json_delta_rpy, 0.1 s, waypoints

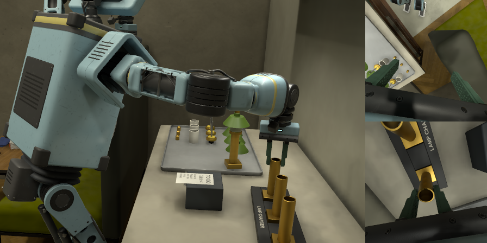R 380 -578 963, 1 0 -100, -60 80 -1, 32. L 353 249 1213, 0 0 -100, 0 100 0, 110. Base. Camera -516 -1195 1382, 62 73 -28, 77 -64 4

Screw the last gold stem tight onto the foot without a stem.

{"right": {"position": {"x": -0.4, "y": 0.1, "z": 0.2}, "rotation": {"roll": 0.0, "pitch": 0.0, "yaw": -2.0}, "grip": 0.25}, "left": {"position": {"x": 0.1, "y": 0.1, "z": -0.3}}}
